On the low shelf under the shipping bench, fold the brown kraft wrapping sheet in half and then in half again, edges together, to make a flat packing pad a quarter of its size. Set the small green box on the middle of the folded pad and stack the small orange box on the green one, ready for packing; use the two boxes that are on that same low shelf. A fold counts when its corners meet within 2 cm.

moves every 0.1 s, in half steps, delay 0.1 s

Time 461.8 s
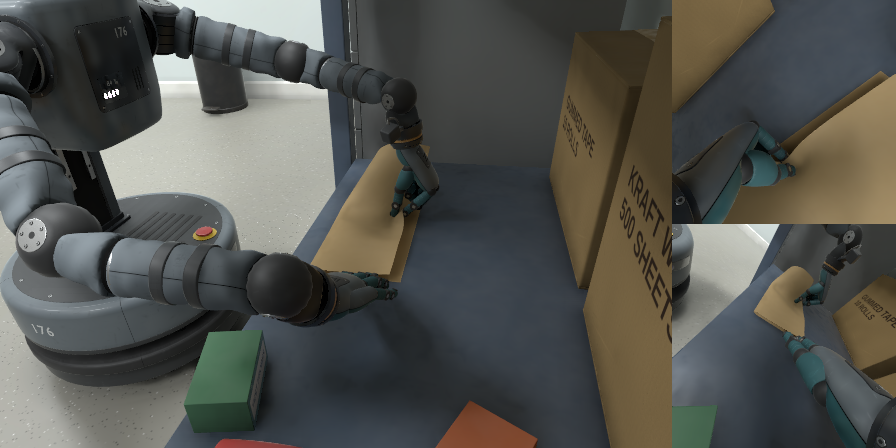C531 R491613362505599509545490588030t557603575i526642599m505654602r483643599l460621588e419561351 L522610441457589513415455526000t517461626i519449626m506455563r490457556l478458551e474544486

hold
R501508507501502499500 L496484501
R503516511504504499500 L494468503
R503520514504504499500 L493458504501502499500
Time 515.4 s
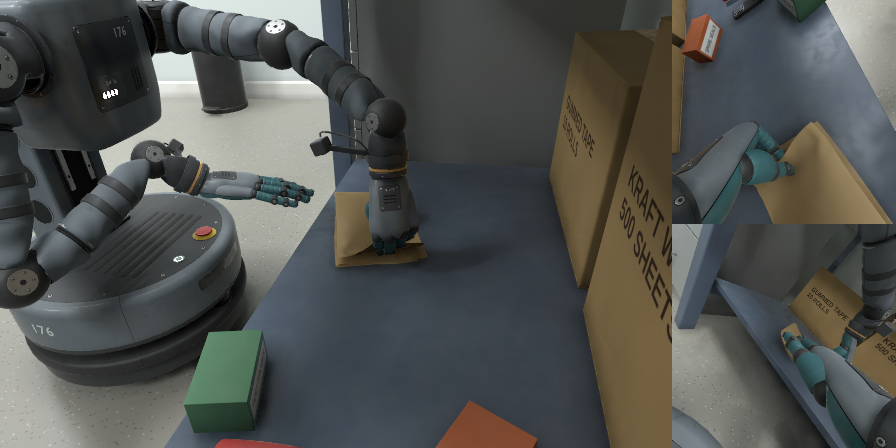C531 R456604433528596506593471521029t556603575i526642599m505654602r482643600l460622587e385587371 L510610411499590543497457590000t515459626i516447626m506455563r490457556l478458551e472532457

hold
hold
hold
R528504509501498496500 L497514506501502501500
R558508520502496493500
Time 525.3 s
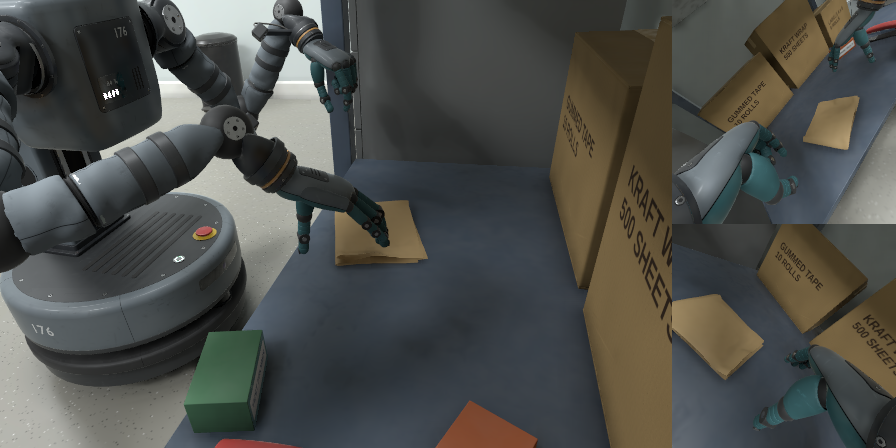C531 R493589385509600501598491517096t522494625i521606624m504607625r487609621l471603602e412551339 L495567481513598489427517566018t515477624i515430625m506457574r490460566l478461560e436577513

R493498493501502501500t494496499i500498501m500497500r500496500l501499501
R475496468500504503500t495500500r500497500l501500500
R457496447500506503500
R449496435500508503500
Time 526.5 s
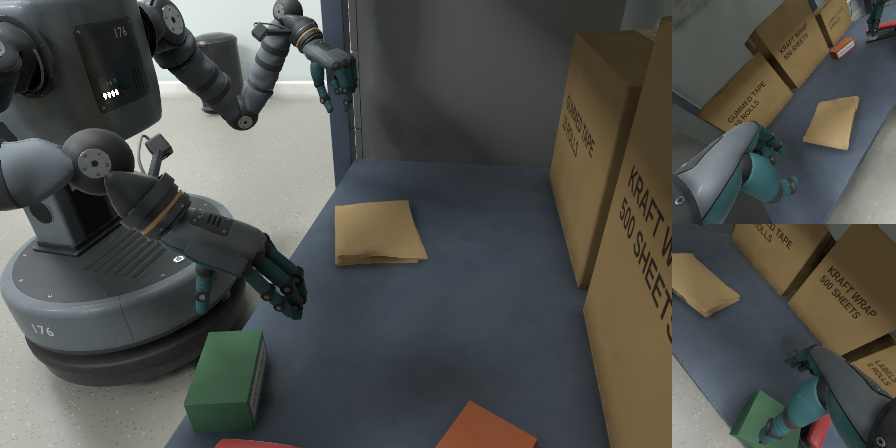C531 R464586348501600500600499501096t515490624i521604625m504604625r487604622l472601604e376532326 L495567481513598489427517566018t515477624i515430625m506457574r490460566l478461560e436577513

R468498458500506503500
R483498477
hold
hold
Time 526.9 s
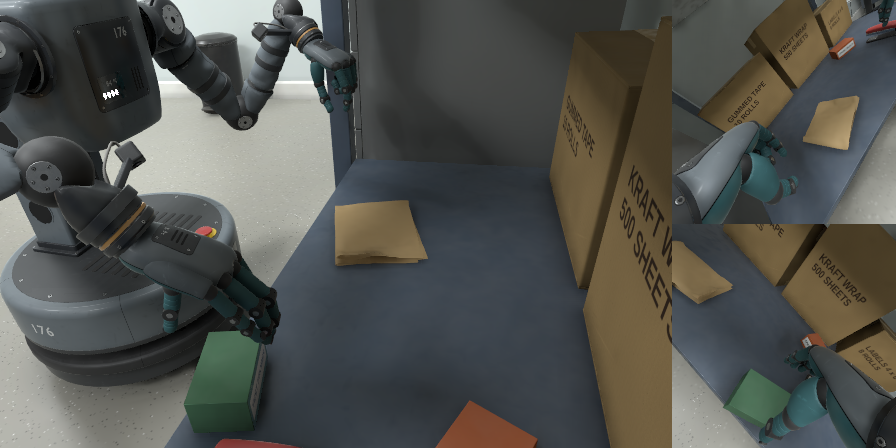C531 R460586342500600500600500498096t515490624i521604625m504604625r487604622l472601604e372528327 L495567481513598489427517566018t515477624i515430625m506457574r490460566l478461560e436577513

R499498501
Lt501499500i500500501
Lt520490500i500486501m499500509r500500502
Lt544471490i501462495m498482538r499497524l500500510
Lt550452474i507443484m496434550r495464552l495487534
Lt531440459i507446475m498401525r493412540l485448542
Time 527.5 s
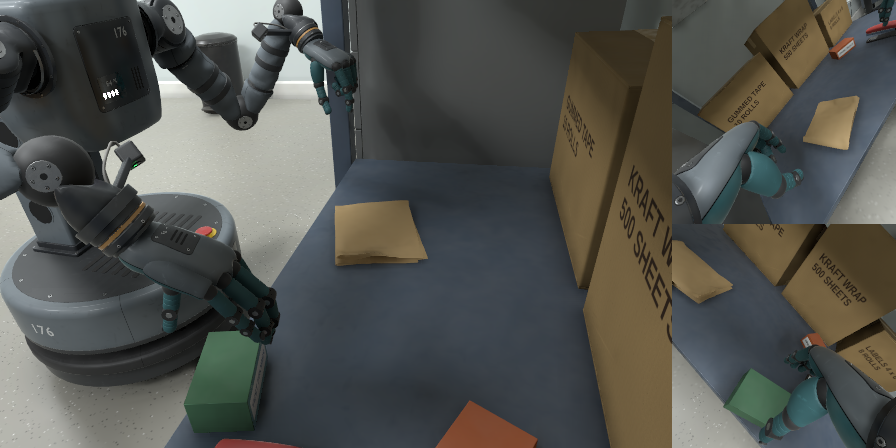C531 R460586342500600500600500498096t515490624i521604625m504604625r487604622l472601604e372527327 L495567481513598489427517566017t536468624i515414626m505456588r490461572l479462562e436577513

Lt497443457i508468480m500408489r494405511l479421517
Lt486464472i506487488r497431481l485435496
Lt488484488i505493493l496467485
Lt495495496i503495495m500495495r499490490l501491492
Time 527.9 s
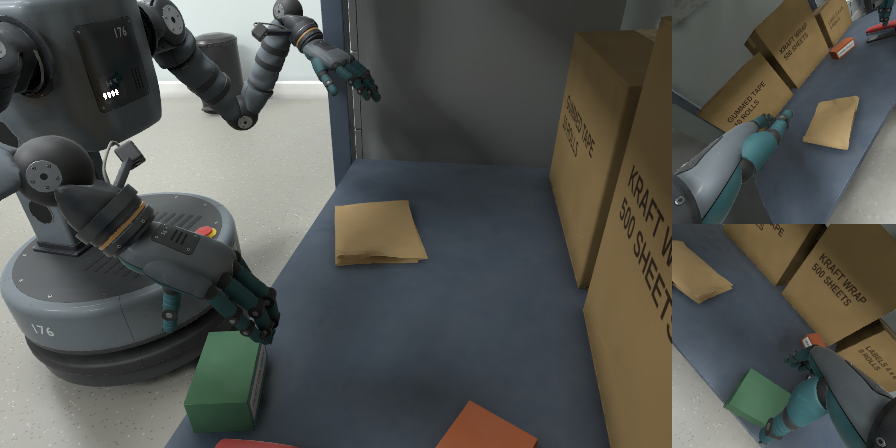C531 R460586342500600500600500498096t515490624i521604625m504604625r487604622l472601604e372527327 L495567481513599489427517566029t561400577i524362602m504351607r483365607l460390596e436577513

R500500500 L499504490499502499500t498499500l500494494
L499520465497506497500r500498498
R500502500 L500536439496508496500
L499544421494510497500l500498499
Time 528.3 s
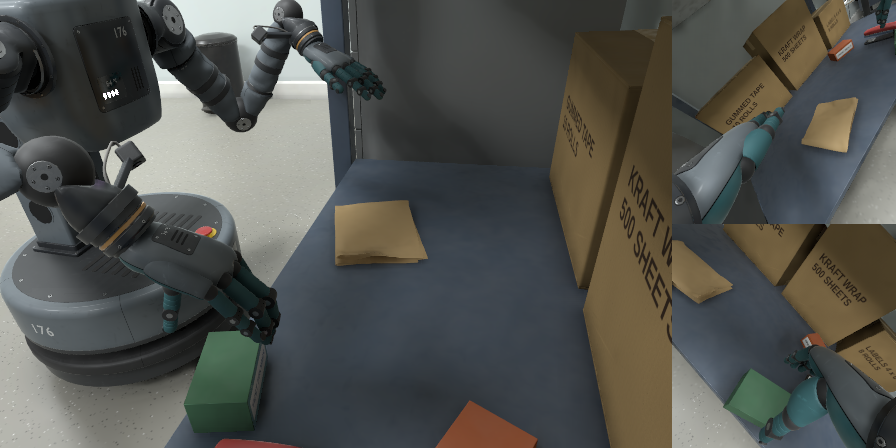C531 R460586342500600500600500498096t515490624i521604625m504604625r487604622l472601604e372528327 L495569477514598487429519568029t556396574i527357597m504346602r482355597l460379586e436578511

L497548414493512496500
L499550412492514494500
L498552411492514494500l500500499
L499552409492514494500l500499498
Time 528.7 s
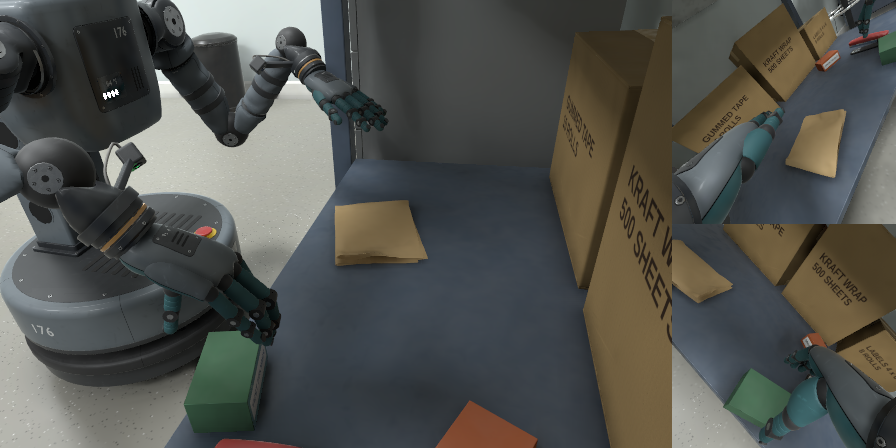C531 R460586342500600500600500498096t515490624i521604625m504604625r487604622l472601604e372528327 L495579458515597482436524573029t556396574i527357597m504346602r482355597l460377585e431584503

L499550409492514494500l500500499
L500550411492514494500l500500501
L500550411493512493500e489508474
L499552409493512493500e500502489
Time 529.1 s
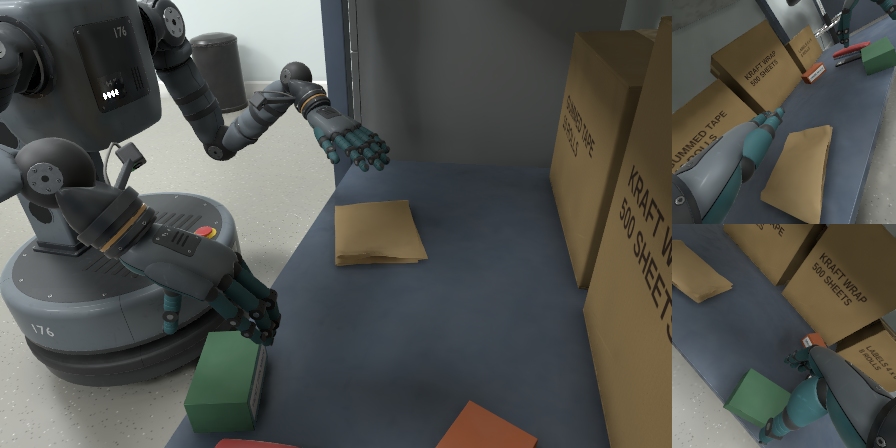C531 R460586342500600500600500498096t515490624i521604625m504604625r487604622l472601604e372528327 L495591438516595475445530578029t556396574i527357597m504346602r482355598l460376584e426588493

L499552409492514494500l500500499e509498492
L500552411492514494500l500499498e509500478
L500552417492512494500l500500499e510500471
L500554425489510494500l500500501e514498483
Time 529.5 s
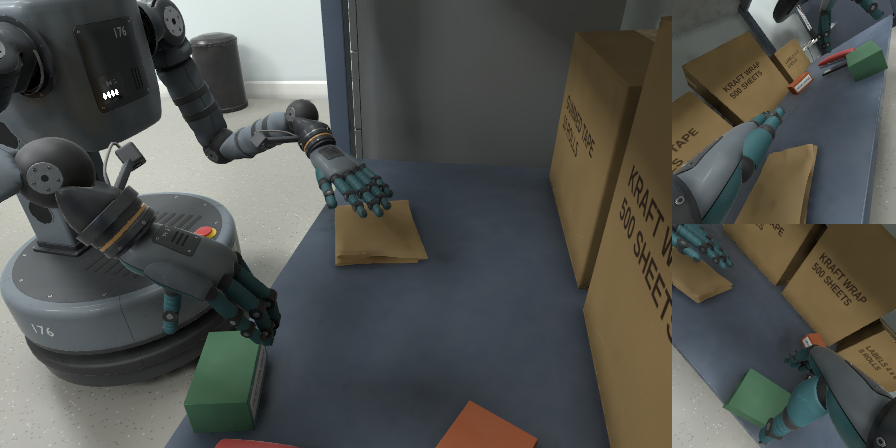C531 R460586342500600500600500498096t515490624i521604625m504604625r487604622l472601604e372528327 L495604415517593468455537582029t556396574i527357597m504346602r482355598l460376584e428588487

R499504501 L501558441487508493500e514496495
R499524501 L503562469487504493500e513494510
R499544501 L503560489489502494500l500500499e510496516
R497554503500498500500 L503552500l500499498e505498509
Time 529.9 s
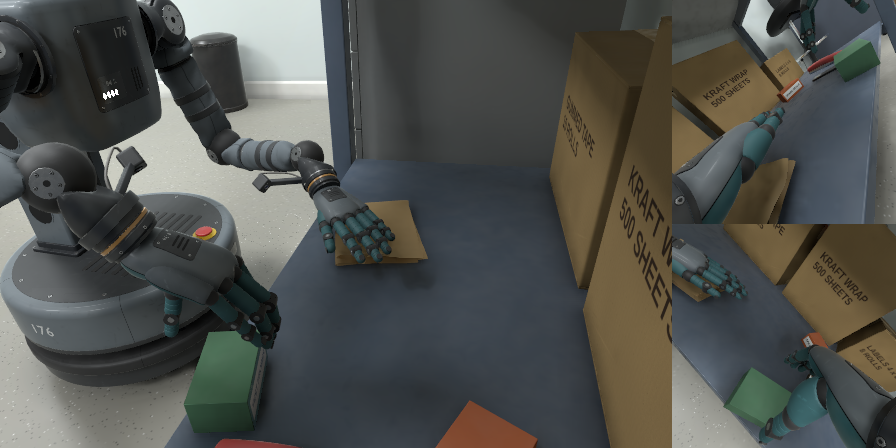C531 R460589342500600500600500498096t515490624i521604625m504604625r487604622l472601604e372528327 L496615404519590460462544581029t556396574i527357597m504346602r482355598l460377585e430587487

R497556503 L503542503l500500499
R499552501 L503536503l500500501
R500544500 L500534500
R499534499 L500530500
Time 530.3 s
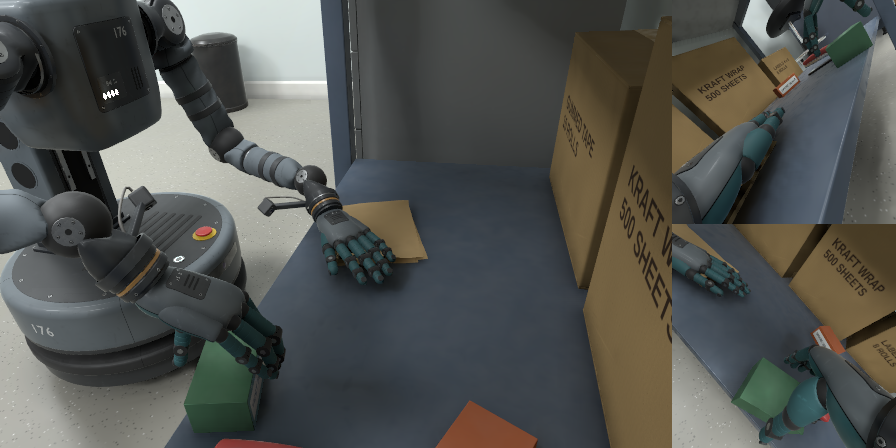C531 R460601342500600500600500499096t515490624i521604625m504604625r487604622l472601604e374532327 L496625404520588458462547580029t556396574i527357597m504346602r482355598l460376584e431587488

R499526501 L499522501l500500499
R499514501 L500512503l500499498
L497512503l500500499
Ll500500501
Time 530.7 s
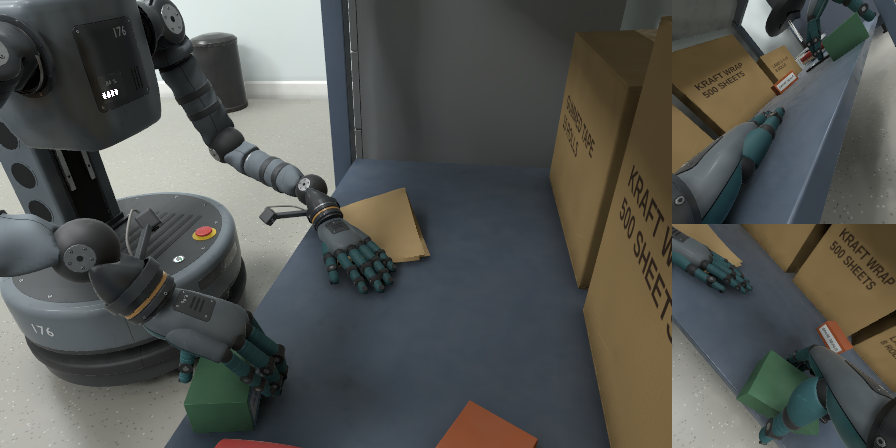C531 R459607342500600500600500499096t515490624i521604625m504604625r487604622l472601604e375535327 L496628404521588458462547580029t556396574i527356597m504346602r482355598l460377584e432587487

Li500500499
hold
Li499500500l500500499
R501496501 L497512503500500500500t499500501i500500501l500499498
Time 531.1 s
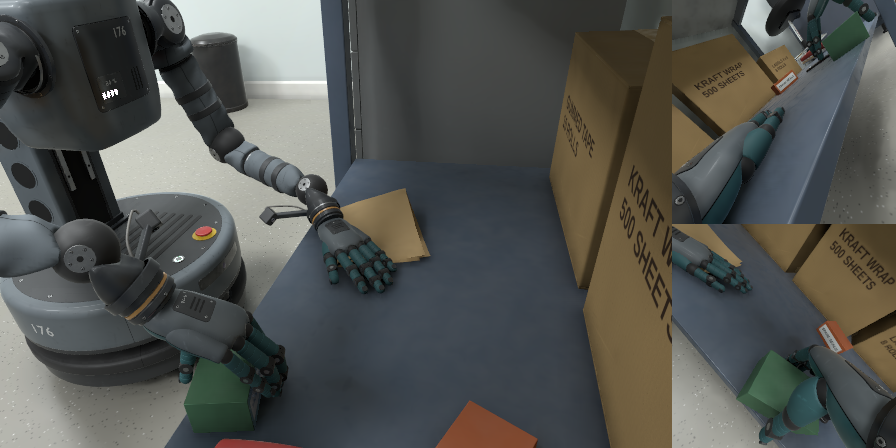C531 R459607342500600500600500499096t515490624i521604625m504604625r487604622l472601604e375535327 L496629404521588458462547580029t556396574i527356596m504346602r482355597l460377585e432587487

Li500500501l500500499
Ll500500501
Lt499500501
Lt500500501
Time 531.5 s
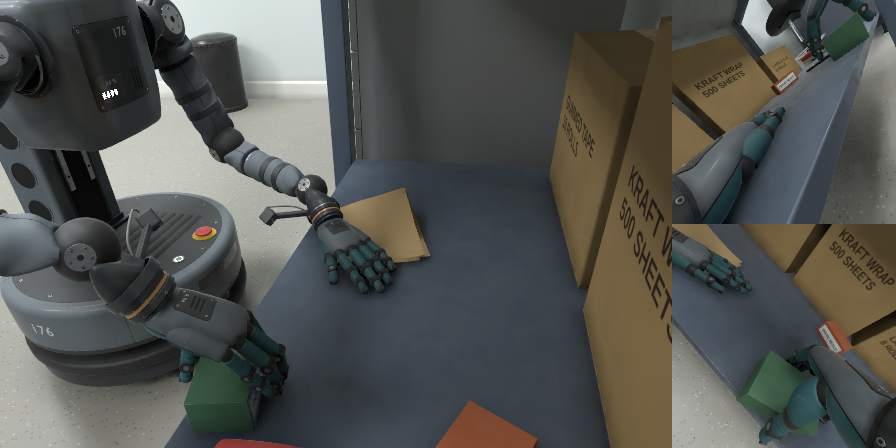C531 R460606342500600500600500499096t515490624i521604625m504604625r487604622l472601604e375535327 L496629404521588457462547579030t557396574i527356597m504346602r482355597l460376584e432587487

Li500500499l500500499
Rt500502500i500496500m500496500r500497500l500497502 L497508503l500499498
Rt500508500i500490500m500490500r500491500l500492504 L497498503t499500501i500501500l500500499
R499498501500502500500t500513500i500487500m500487500r500488500l500490504 L497484503l500501501
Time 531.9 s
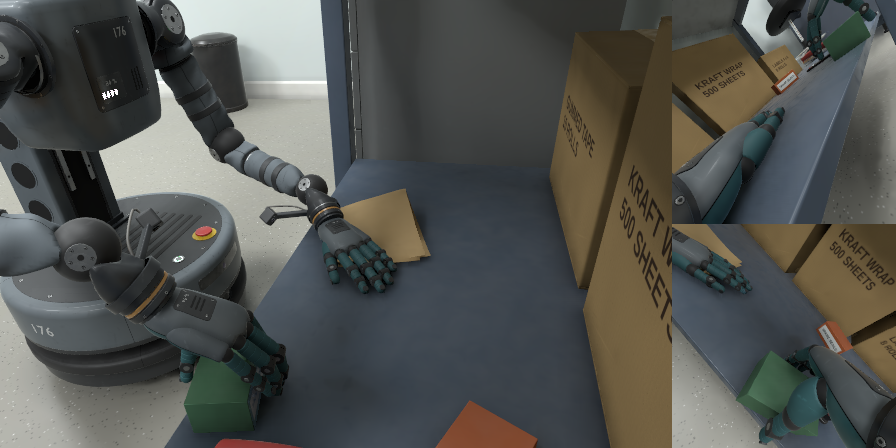C531 R460607342500600500600500499096t515490624i521602625m504603625r488604622l472601604e375535327 L497628404521588458462547580030t556396574i527356596m504346602r482355597l460377584e432587487

R499498501t500513500i500488500m500488500r500488500l500491503 L499464501
Rt500513500i500487500m500488500r500488500l500490502 L499450501t500500499i500499500
Rt500503500i500499500m500499500r500492500l500496501 L499446501t501500499i500499500
Rt500507500i500498500m500501500 L500442500t500500499
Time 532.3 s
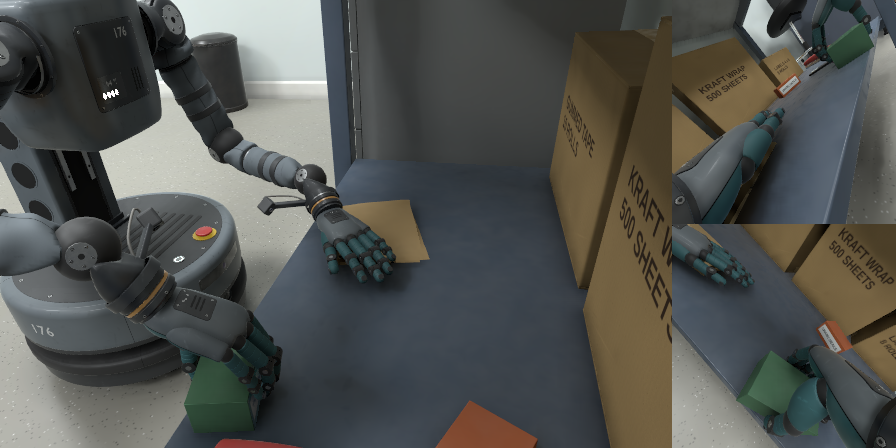C531 R460606342500600500600500498067t516505624i521586625m504587625r488587622l472587609e375535327 L496621404520588458462547580030t555396575i527356596m504346602r482355597l460378585e431587488

Rt500516500i500495500m501500500r500499500 L500442500e508498503
Rt500523499i500490500m500496500r500497500l500499500 L500448500
Ri500490500 L500470500
Rt500523498i500486500m500493500l500498500 L500490500
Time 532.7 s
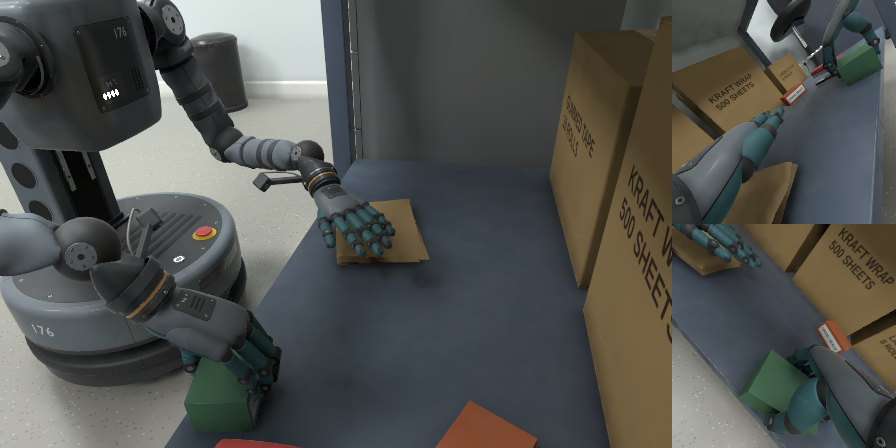C531 R460606342500600500600500498065t516507624i521587625m504588625r487587622l472587609e375535327 L496609404521588458462547580030t555396574i527356597m504346602r482355597l460378585e432587488

Ri500486499m500493499
Rr500496500l501497501
R500496500m500495499 L498496507500498500500
R500480500 L497484531503494503500
R500462500r501496500l500499500 L495470558504492504500
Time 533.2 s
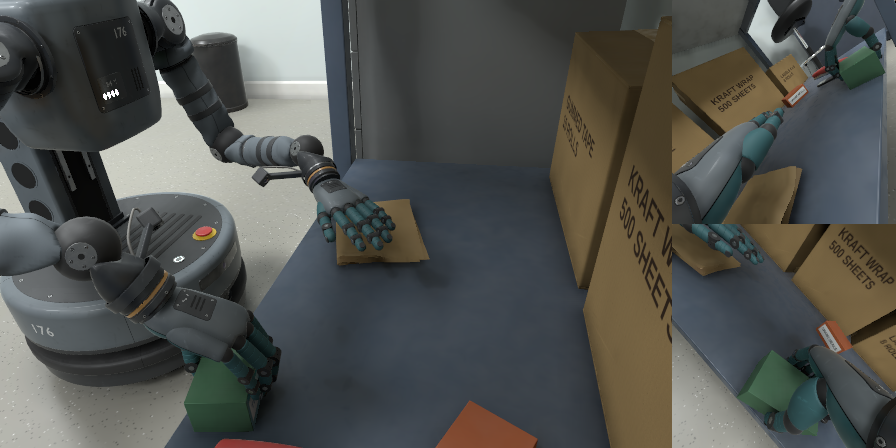C531 R460606342499600500600501498064t516507625i521586625m504586625r487586622l472585610e375534327 L496608405521589458461547579030t555396574i527356597m504346602r482355597l460378585e430587490

R500448503499500499500 L494462575506488506500
R504444510499498499500 L494458581507486504500e474500531
R519448526 L494456586507486504500e467504515
R534460547 L494458589508486506500e474502514
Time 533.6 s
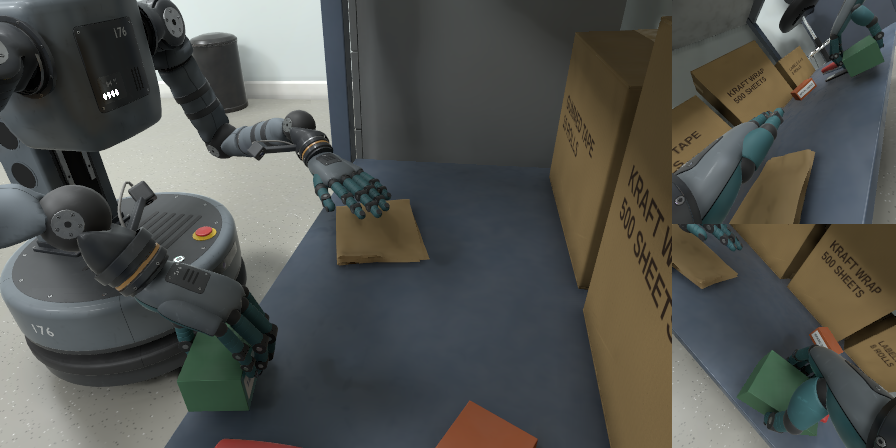C531 R460596343500600500600500498064t517507625i521586625m504586625r488586622l472585609e373531327 L495601419521591463453542578030t555396574i527356597m504346602r482355597l460378585e426587496

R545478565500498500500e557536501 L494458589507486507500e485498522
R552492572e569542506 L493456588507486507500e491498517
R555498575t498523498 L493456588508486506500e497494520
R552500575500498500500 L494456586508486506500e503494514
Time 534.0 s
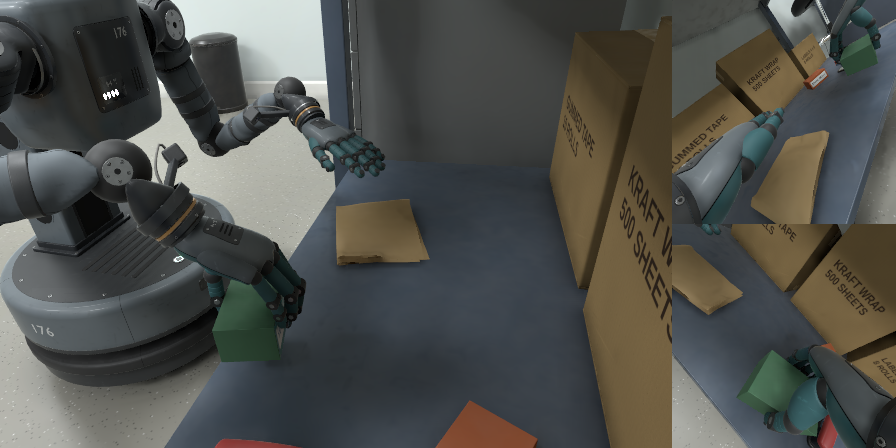C531 R470591356500600500600500500064t517507625i521586625m504586625r488586622l472585609e384538327 L493591439521593470443536574030t555396574i527356597m504346602r482355597l460378585e421587500

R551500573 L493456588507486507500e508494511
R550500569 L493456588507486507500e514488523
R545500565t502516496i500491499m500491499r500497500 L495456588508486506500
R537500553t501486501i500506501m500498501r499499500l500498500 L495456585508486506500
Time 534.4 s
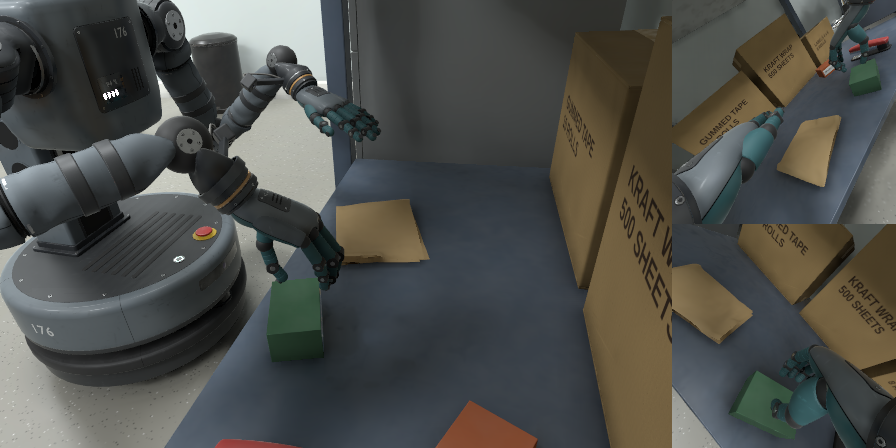C531 R482591374500600500600500500034t515529623i521573624m504582624r488582622l472585610e405548335 L491580461519596479433529568030t555396574i527356597m504346602r482355597l460378585e423584507

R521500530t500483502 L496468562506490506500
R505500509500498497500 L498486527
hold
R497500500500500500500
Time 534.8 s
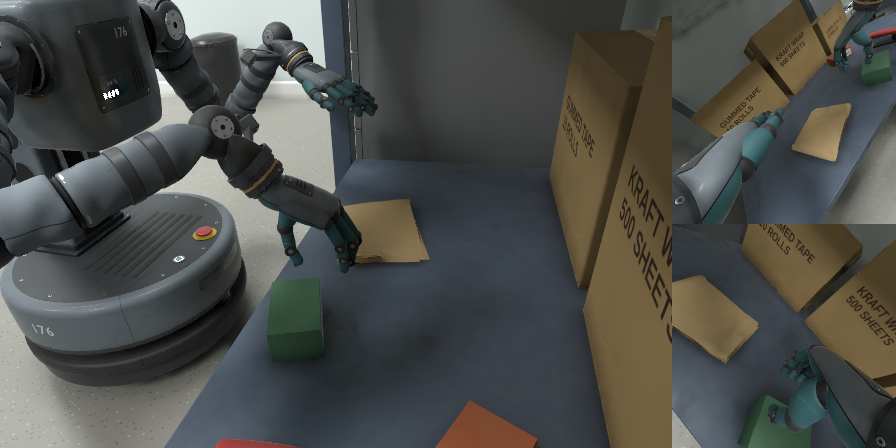C531 R486591379501600500600499501050t515515624i521580625m504580625r487581622l472583610e409550337 L491575471518597482428525565030t555396574i527356597m504346602r482355597l460378585e424582511

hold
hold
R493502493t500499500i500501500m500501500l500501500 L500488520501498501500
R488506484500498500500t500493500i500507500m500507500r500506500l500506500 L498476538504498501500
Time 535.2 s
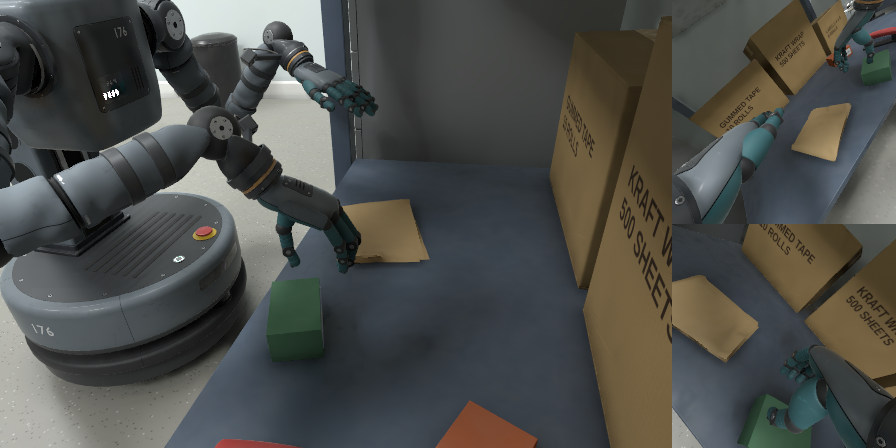C531 R486592379500600500600500501051t515514624i521580625m504580625r487581622l472583610e409550337 L491575471517597483428525565030t555396574i527356597m504346602r482355597l460378585e425582511

R485508478t500488500i500512500m500512500r500512500l500508499 L499474542504498501500
R483508477500498500500t500484500i500516500m500516500r500516500l500511497 L499478537503498503500
R481510474500496500500t500483500i500516500m500517500r500516500l500510496 L498486521503498503500
R479510473m500511500
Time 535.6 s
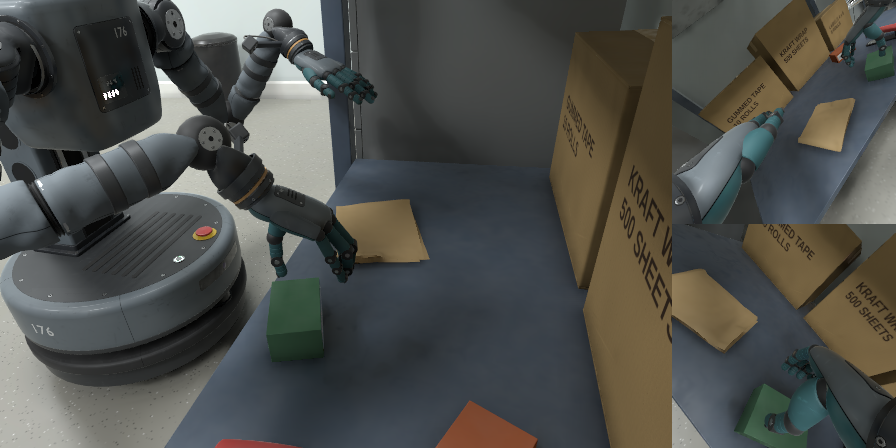C531 R483593374500600500600500503080t515500625i521595626m504594626r487595622l472593608e403549334 L491570481516598486426521564030t555396574i527356597m504346602r482355597l460378585e428579516

R481508474500498500500l500507496
R483508480500498500500 L500500500
R486508483500498500500
R488508484500498500500
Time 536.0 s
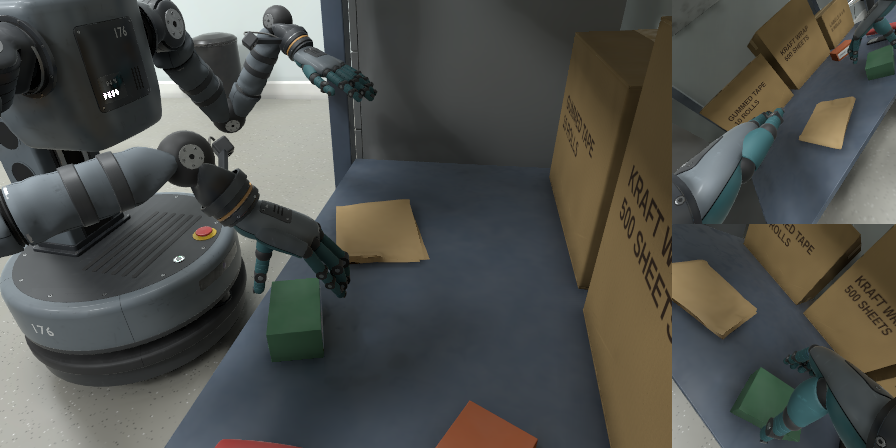C531 R479595370500600500600500504096t515491624i521602625m504602626r487603622l473599605e398547332 L490570481516598486426521564030t555396574i527356597m504346602r482355597l460378585e428578516

R492516491
R497526497
R500532500
R500532500
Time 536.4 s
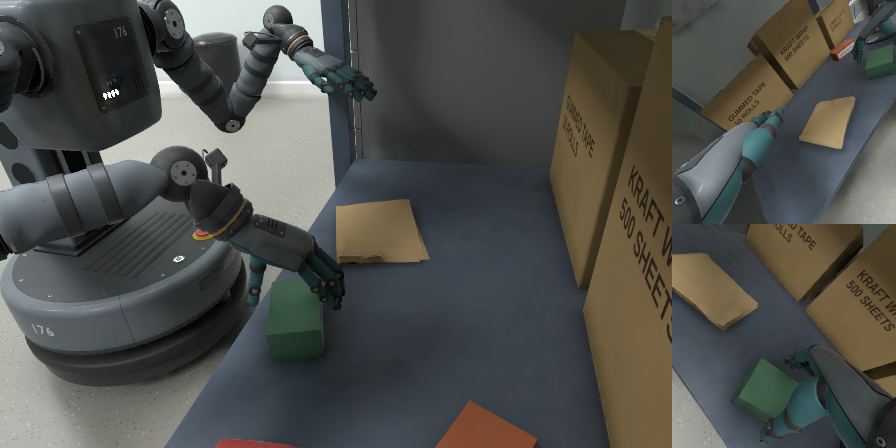C531 R478600367500600500600500505096t515491624i521602625m504602626r487603622l473599605e396548332 L491570481516598486426521564030t555396574i527356597m504346602r482355597l460378585e428578516

R499530501
R499528501
R499518501
hold
